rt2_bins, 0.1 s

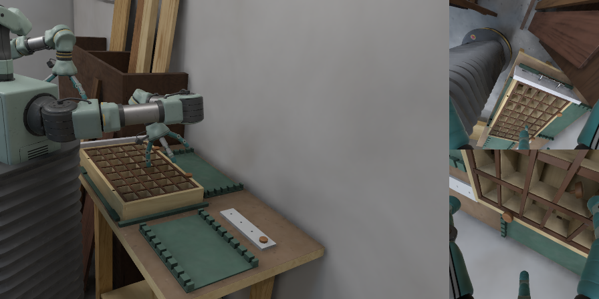R 457 -310 127, 14 -49 -86, 71 65 -26, 142, tips 0 -95 138, 83 48 139, -82 48 139. L 445 210 265, 0 -1 -100, 89 45 0, 142, tips 0 109 127, 95 -55 129, -95 -55 129. Base. Camera -691 -1046 715, 85 38 -37, 44 -89 11

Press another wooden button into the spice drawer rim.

0 128 128 126 128 128 128 0 128 128 128 128 128 128 128 128 128 128 128 128 128 128 128 0 128 128 128 128 128 128 128 128 128 128 128 128
